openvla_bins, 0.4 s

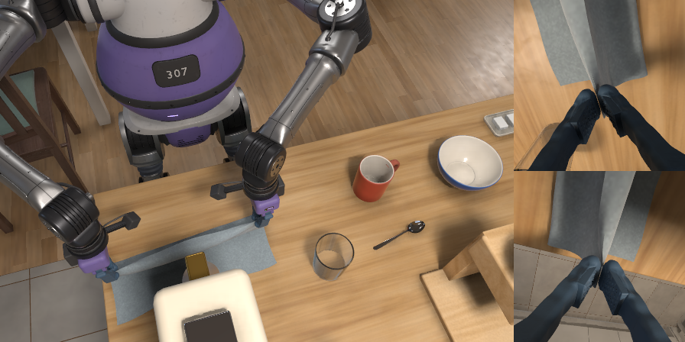R -292 201 870, 4 62 78, 36 72 -59, 2. L 7 100 933, 0 60 80, -36 -75 56, 2. Camera 1855, 0 -52 -85

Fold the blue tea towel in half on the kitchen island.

141 170 133 121 131 126 14 141 170 132 123 128 128 0
